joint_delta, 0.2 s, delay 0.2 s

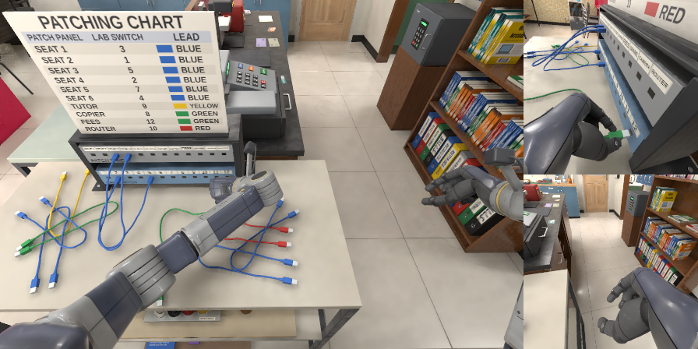R joints 76 35 -40 113 47 -91 32, 458 -372 1058, 28 45 -85, 85 -53 0, 15, tips 15 25 124, 15 68 125, 6 43 74, -10 40 66, -22 39 59. L joints -3 45 -54 59 -17 -96 153, 626 109 899, 67 2 -74, 7 -100 4, 2, tips 15 -35 125, 16 -58 126, 7 -45 62, -10 -43 55, -22 -42 51. Torso joints 632. Base. Head 0 47. Camera 113 -1 1493, 68 0 -73, 0 -100 0

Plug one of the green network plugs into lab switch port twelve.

Rt500500500i500499500m500500500r500500500l500500500 L490504499483491500514498t503483495i503517493m500500500r500500500l500500500 B500500500 E499500
